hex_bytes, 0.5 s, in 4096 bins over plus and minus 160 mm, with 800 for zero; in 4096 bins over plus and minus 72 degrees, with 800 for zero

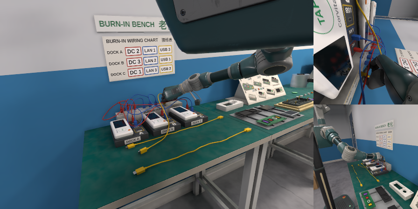R 33 256 842, -38 56 73, -90 -2 -44, 1, tips 13 37 123, 15 62 126, 7 45 63, -10 43 56, -22 42 51. Base. Camera 345, -2 31 95, 100 7 0

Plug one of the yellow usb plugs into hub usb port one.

76A82C70B7F88047FFDAA7D16218AE7A09ED8C77F57EA88A7FF7E48658087E08548017FE7FE
